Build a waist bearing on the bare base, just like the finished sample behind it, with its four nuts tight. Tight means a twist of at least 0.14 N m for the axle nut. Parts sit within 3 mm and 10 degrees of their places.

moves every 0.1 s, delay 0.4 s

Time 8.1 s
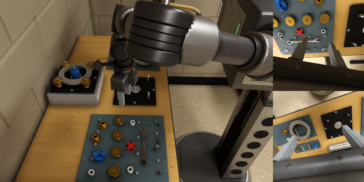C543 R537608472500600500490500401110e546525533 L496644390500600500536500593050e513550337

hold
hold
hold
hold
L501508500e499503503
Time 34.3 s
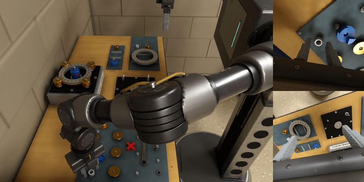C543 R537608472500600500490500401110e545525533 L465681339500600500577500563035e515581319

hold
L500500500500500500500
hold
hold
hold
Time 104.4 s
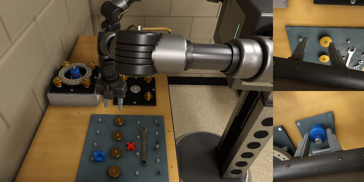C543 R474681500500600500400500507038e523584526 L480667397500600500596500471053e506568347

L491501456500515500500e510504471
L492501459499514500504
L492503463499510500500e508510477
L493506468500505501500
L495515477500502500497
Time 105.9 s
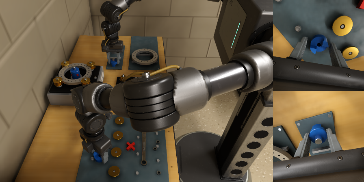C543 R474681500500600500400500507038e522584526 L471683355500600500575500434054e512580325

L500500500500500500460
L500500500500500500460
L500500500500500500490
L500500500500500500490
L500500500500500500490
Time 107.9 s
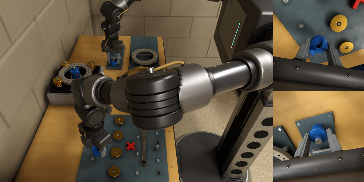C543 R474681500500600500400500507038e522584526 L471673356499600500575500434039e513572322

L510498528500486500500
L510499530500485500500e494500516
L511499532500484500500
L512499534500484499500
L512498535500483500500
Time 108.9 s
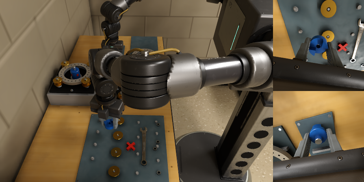C543 R474681500500600500400500507038e523584526 L481668383500600499597500475039e508573336

L514499539500481500500e494494534
L514500538500481499500
L512498538501481500500
L513500536501482500500e498503531
L513499536500482500500e500496534
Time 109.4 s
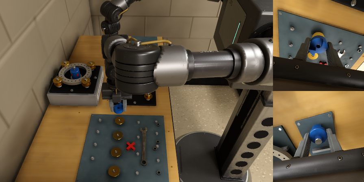C543 R474681500500600500400500507038e522584526 L488667402499600500600501509039e505573351

L513499534500483500500e501493535
L512499534500484500500
L510497531500485500500
L511500528500486500500
L510499527501486500500
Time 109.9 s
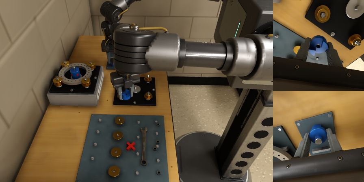C543 R474681500500600500400500507038e522584526 L495667421500600500591500541039e504573369

L510500526500488500500e505497525
L509500523500491500500e506491526
L508501521500495500500
L506505518
L504512513
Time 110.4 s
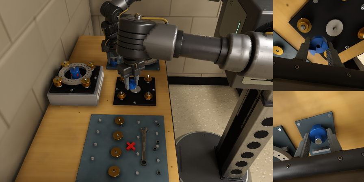C543 R474681500500600500400500507038e522584526 L501667437500600500577500563039e506574383

L502514507
L501516503
L500516501
L500514500
L500509500
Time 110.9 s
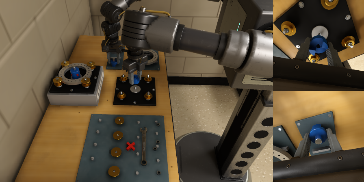C543 R474681500500600500400500507038e522584526 L504670446500600500573500568039e508576391

L500503500
hold
hold
hold
hold
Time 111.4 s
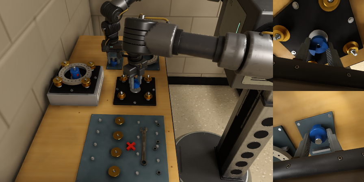C543 R474681500500600500400500507038e522584526 L504676447500600500573500568039e508580392

L500500499
L500501499
hold
L500501500
L500501500
L501502499
L501502499
L500502500
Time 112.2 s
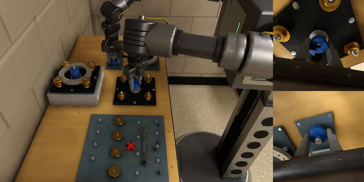C543 R474681500500600500400500507038e522584526 L504677446500600500573500568039e508580392

L500502500
L500502500
L500502500
L500502500
L500502500
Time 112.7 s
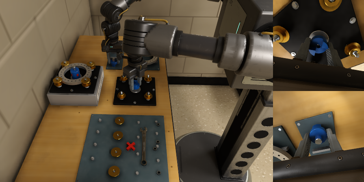C543 R474681500500600500400500507038e522584526 L504678446500600500573500568039e508581392

L500502500
L501502500
L501503500
hold
L500502500
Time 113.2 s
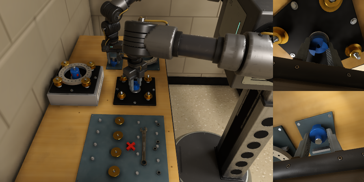C543 R474681500500600500400500507038e522584526 L504679446500600500573500568039e508582392

L500502500
hold
L501502499
hold
L500501500
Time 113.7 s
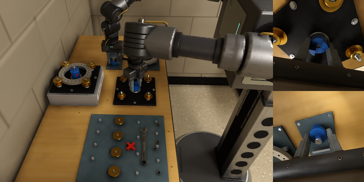C543 R474681500500600500400500507038e522584526 L504681446500600500573500568039e508583393

L500502500
Le500498502
L500503500
hold
L500500500
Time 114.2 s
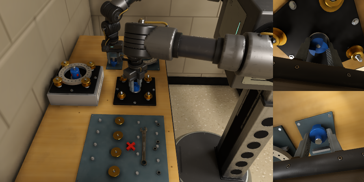C543 R474681500500600500400500507038e522584526 L504681446500600500573500568039e508584393

hold
R500500500
hold
hold
hold
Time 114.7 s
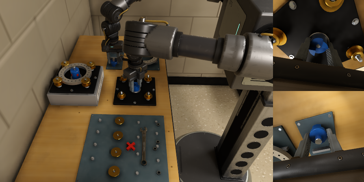C543 R474681500500600500400500507038e522584526 L504681446500600500573500568039e508583393

L500500500500500500515
L500500500500500500509
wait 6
L500492500
L500485500
L500480500
L500479499
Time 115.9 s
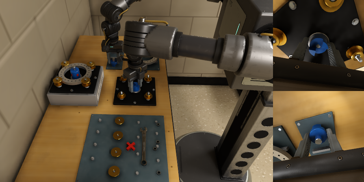C543 R474681500500600500400500507038e522584526 L504681446500600500573500568048e508583393

L500477497
L500478494
L500482486
L499488476500499500500
L498494468
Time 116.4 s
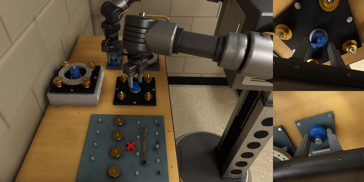C543 R474681500500600500400500507038e522584526 L504672446500600500573500568048e508576391

L498498464
L499501461e496496464
L499502458
L498501455500499500500
L497501454
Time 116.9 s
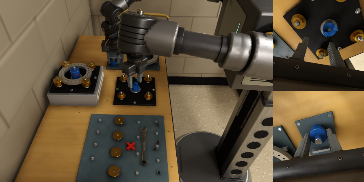C543 R474681500500600500400500507038e523584526 L503666433500600500573500569048e505572378

L497501453e502497457
L497502453499499500500
L498501454
L499502454
L498501456
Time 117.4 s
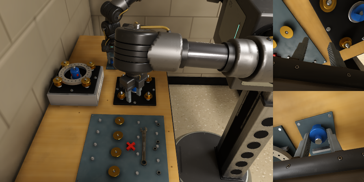C543 R474681500500600500400500507038e522584526 L502667410499600500572500569048e504571355

L498502457500499500500e513498460
L499501460
L499500462
R500500500 L498500465
L498501468
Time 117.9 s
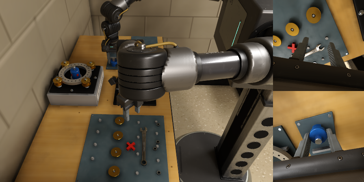C543 R474681500500600500400500507038e522584526 L500668387499600500571500570048e509570334

L499505473
L499510478e508504485
L499515486
L499518493
L500519498
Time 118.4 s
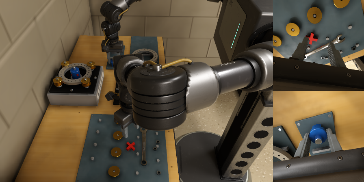C543 R474681500500600500400500507038e522584526 L500668369499600500571500571048e516571318

L500517500
L500511500
hold
hold
hold
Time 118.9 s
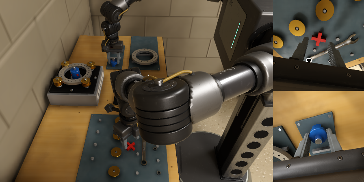C543 R474681500500600500400500507038e522584526 L499677365500600500571500571048e516576316

L501503500
L501507500
L501510500
L501509501
L500506501
L500502500
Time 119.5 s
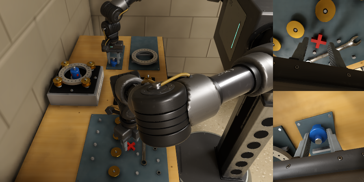C543 R474681500500600500400500507038e522584526 L499680365499600500571501571048e516578316

hold
L501499500500500500496
hold
L500500500500500500496
L500500500500500500496
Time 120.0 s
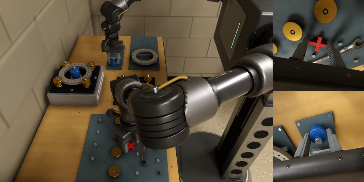C543 R474681500500600500400500507038e522584526 L499682365499600500571501571048e516580317

L500500500500500499496
L500500500500500500496
L500500500500500500500
L501500500500500500496
hold
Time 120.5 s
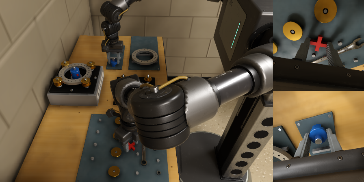C543 R474681500500600500400500507038e522584526 L500682365500600500571500571039e516580317

hold
L500493500
L500485500
L500479500e502484498
L500478501
L500477503
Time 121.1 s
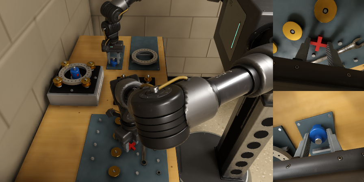C543 R474681500500600500400500507038e522584526 L500681365500600500571500571039e516580317

L500477508
L501482518
L502490528
L502495537500501500500e484495532
L501498541
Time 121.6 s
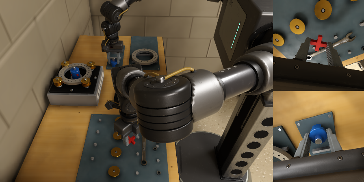C543 R474681500500600500400500507038e522584526 L500670367500600500571500571039e517572316

L501499544
L502500546
L503498548500501500500
L503498548e489498546
L502497548501501500500
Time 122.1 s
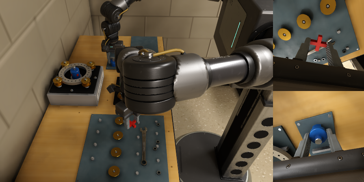C543 R474681500500600500400500507038e522584526 L501667385500600500571500570039e509570332

L502498548501501500500
L502499546
L502499545500501500500
L501498544e501499543
L501498542
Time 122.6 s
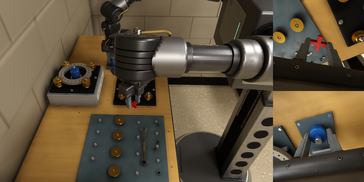C543 R474681500500600500400500507038e522584526 L502666410500600500572500569039e504570356

L502498539
L502498536501501500500
L502499531
L502500527
L501505522
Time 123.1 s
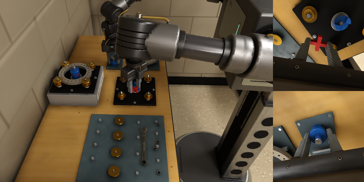C543 R474681500500600500400500507038e523584526 L503665432500600500573500568039e505571377

L501510517
L500515509
L500517503e501508508
L500511500
L500504500500500501500
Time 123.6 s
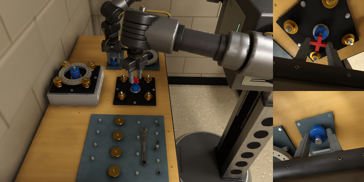C543 R474681500500600500400500507038e522584526 L504667446500600500574500568039e507574390

hold
hold
hold
hold
hold
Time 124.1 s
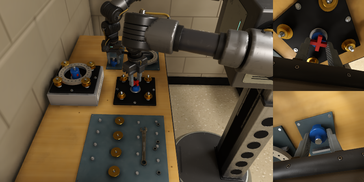C543 R474681500500600500400500507038e522583525 L504672447499600500574500568039e508576392

hold
L500501500
hold
L500501500
L500501500
L501502500
L501502500
L500502500
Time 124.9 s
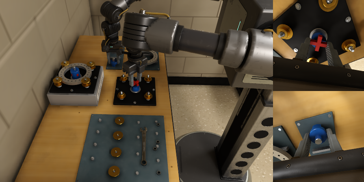C543 R474681500500600500400500507038e522583525 L504672447500600500574500568039e508576392

L500502500
L500502500
L500503500
L500503500
L500503500
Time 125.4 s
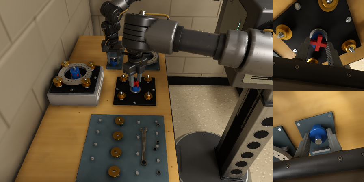C543 R474681500500600500400500507038e522583525 L504673447500600500574500568039e508577392

L500502500
L500502499
L500502499
L500502500
L500502500
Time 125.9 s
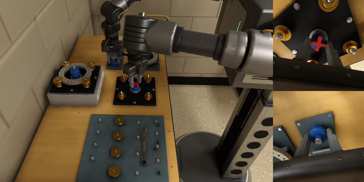C543 R474681500500600500400500507038e522583525 L504675447500600500574500568039e508578392

L500502500
hold
L500501500
L500501500
L500501500
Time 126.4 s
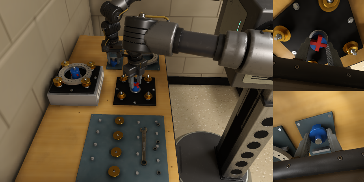C543 R474681500500600500400500507038e522583525 L504676447500600500574500568039e508579392

L500501500
hold
hold
L500501500500500500514
L500501500500500500511
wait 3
